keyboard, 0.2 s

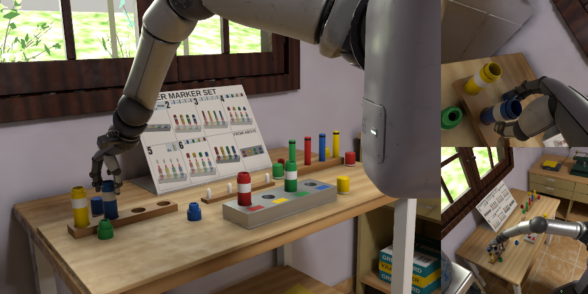R -255 271 886, 0 100 0, -79 1 61, 43, tips 13 12 104, 20 67 106, 5 67 105, -8 34 56. Base. Camera 365, -1 21 98, 100 4 0

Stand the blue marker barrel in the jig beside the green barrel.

-
